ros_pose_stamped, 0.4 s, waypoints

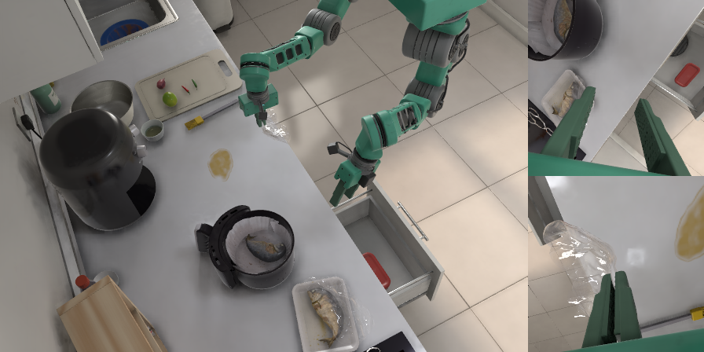R 407 -14 1005, 5 0 -100, 100 -1 5, 3. L 357 392 1087, 42 0 -91, -88 -26 -41, 50. Base. Camera 730 1034 2280, -16 -56 -82, -89 43 -12
right_pose: {position: {x: 0.4072, y: -0.0136, z: 1.0054}, orientation: {x: 0.711, y: 0.703, z: 0.020, w: 0.018}}
right_gripper: {position: 0.0025}
left_pose: {position: {x: 0.3574, y: 0.3922, z: 1.0867}, orientation: {x: -0.773, y: 0.595, z: -0.172, w: 0.133}}
left_gripper: {position: 0.0503}
base: {forward: 0.0000, left: 0.0000, turn_left: 0.000}

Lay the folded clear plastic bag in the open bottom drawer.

right_pose: {position: {x: 0.4058, y: -0.0113, z: 1.0048}, orientation: {x: 0.710, y: 0.703, z: 0.017, w: 0.016}}
right_gripper: {position: 0.0057}
left_pose: {position: {x: 0.3566, y: 0.3933, z: 1.0863}, orientation: {x: -0.773, y: 0.596, z: -0.172, w: 0.133}}
base: {forward: -0.0385, left: 0.0533, turn_left: 0.000}
